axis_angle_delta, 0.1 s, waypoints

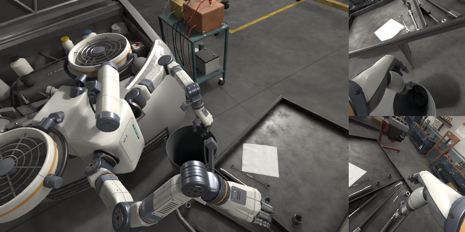R 572 -217 1119, 10 9 -99, 100 0 10, 96, tips 15 -12 123, 21 106 124, 4 106 125, -13 107 122, -28 104 102. L 362 172 864, -28 -20 -94, -93 29 22, 15, tips 15 -25 125, 15 -68 125, 6 -43 74, -10 -40 66, -22 -39 59. Camera 512 -434 1744, -26 59 -76, 96 26 -12

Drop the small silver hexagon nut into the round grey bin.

right position: 0.0 -0.1 -0.1
left position: 1.3 -5.7 5.0; rotation: -0.14 -0.02 0.99 10.2; gripper: 1.6; thumb: 0.0 0.0 0.0; index: 0.0 0.0 0.0; middle: 0.0 0.0 0.0; ring: 0.0 0.0 -0.1; little: 0.0 0.0 -0.1
